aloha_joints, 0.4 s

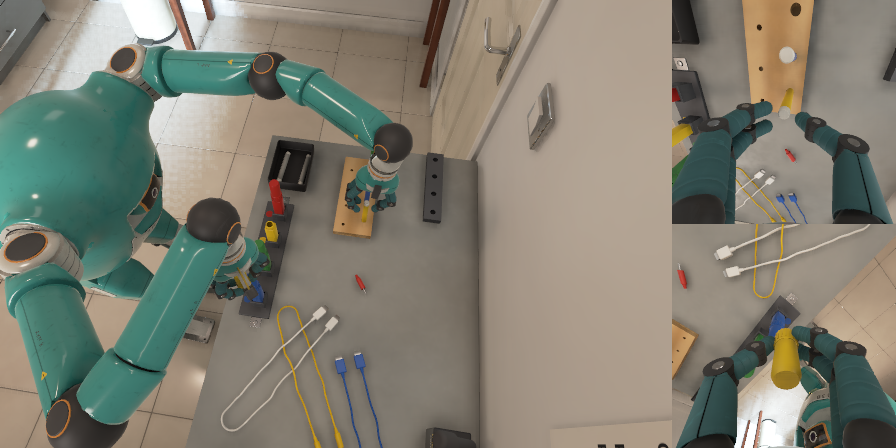R joints 123 76 -59 115 112 -105 -151, 437 -186 190, 0 0 -100, -73 -69 0, 16, tips 0 -17 145, 12 16 146, -12 17 146. L joints 132 30 -92 37 -66 97 35, 647 67 104, -12 0 -99, 99 0 -12, 25, tips 0 21 146, 12 -21 147, -12 -20 146. Torso joints 330. Base. Camera 639 -433 948, -6 46 -89, 99 15 2
[2.306, 0.530, -1.614, 0.650, -1.160, 1.698, 0.604, 0.19, 0.000, 0.021, 0.146, 0.012, -0.021, 0.147, -0.012, -0.020, 0.146, 2.143, 1.319, -1.027, 2.010, 1.963, -1.834, -2.636, 0.13, 0.000, -0.017, 0.145, 0.012, 0.016, 0.146, -0.012, 0.017, 0.146, 0.330, 0.000, 0.000, 0.000]

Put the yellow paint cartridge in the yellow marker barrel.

[2.306, 0.530, -1.613, 0.650, -1.159, 1.699, 0.604, 0.00, 0.000, 0.004, 0.140, 0.012, -0.008, 0.143, -0.012, -0.021, 0.146, 2.143, 1.319, -1.028, 2.010, 1.963, -1.834, -2.636, 0.01, 0.000, -0.003, 0.140, 0.012, 0.006, 0.142, -0.012, 0.004, 0.141, 0.330, 0.000, 0.000, 0.000]
